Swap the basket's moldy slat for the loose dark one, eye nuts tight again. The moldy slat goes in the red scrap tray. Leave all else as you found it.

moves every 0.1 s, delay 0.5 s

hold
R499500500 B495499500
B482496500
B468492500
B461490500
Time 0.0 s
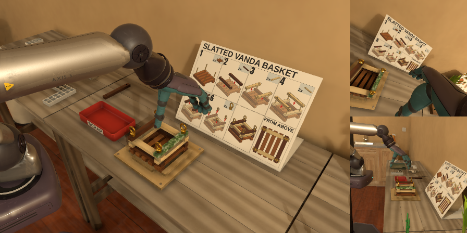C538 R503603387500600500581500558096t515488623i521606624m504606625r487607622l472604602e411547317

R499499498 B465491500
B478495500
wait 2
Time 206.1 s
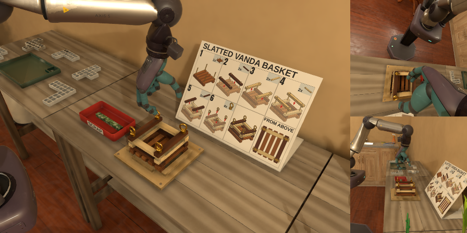C538 R495607407542589518415546476063t515508625i524586625m506586626r490540566l478539560e410538393

done
